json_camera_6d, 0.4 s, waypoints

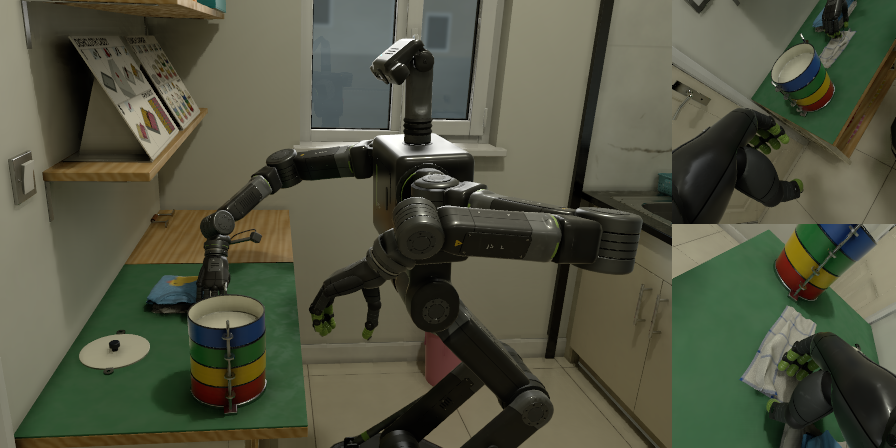R -294 222 1474, -3 95 31, 8 32 -95, 40, tips 15 20 124, 21 74 125, 4 75 125, -12 76 122, -28 77 109. L 21 170 950, -4 95 31, 92 15 -35, 50, tips 15 -15 125, 21 -79 126, 4 -80 125, -13 -79 122, -27 -82 109. Base. Camera 700, 3 -95 -31
{"right": {"position": [-0.294, 0.222, 1.474], "rotation": [0.996, 0.004, 0.084, 0.079, 0.316, -0.946], "gripper": 0.040, "thumb": [0.015, 0.020, 0.124], "index": [0.021, 0.074, 0.125], "middle": [0.004, 0.075, 0.125], "ring": [-0.012, 0.076, 0.122], "little": [-0.028, 0.077, 0.109]}, "left": {"position": [0.021, 0.170, 0.950], "rotation": [0.380, -0.277, 0.882, 0.924, 0.152, -0.351], "gripper": 0.050, "thumb": [0.015, -0.015, 0.125], "index": [0.021, -0.079, 0.126], "middle": [0.004, -0.080, 0.125], "ring": [-0.013, -0.079, 0.122], "little": [-0.027, -0.082, 0.109]}, "base": [0.000, 0.000, 0.000]}

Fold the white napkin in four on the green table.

{"right": {"position": [-0.296, 0.235, 1.478], "rotation": [0.996, 0.004, 0.085, 0.079, 0.316, -0.945], "gripper": 0.040, "thumb": [0.015, 0.019, 0.124], "index": [0.021, 0.075, 0.125], "middle": [0.004, 0.075, 0.125], "ring": [-0.012, 0.075, 0.122], "little": [-0.028, 0.077, 0.109]}, "left": {"position": [0.021, 0.170, 0.950], "rotation": [0.381, -0.277, 0.882, 0.924, 0.152, -0.351], "gripper": 0.050, "thumb": [0.015, -0.015, 0.125], "index": [0.021, -0.079, 0.126], "middle": [0.004, -0.079, 0.125], "ring": [-0.013, -0.080, 0.122], "little": [-0.027, -0.081, 0.109]}, "base": [0.000, 0.000, 0.000]}
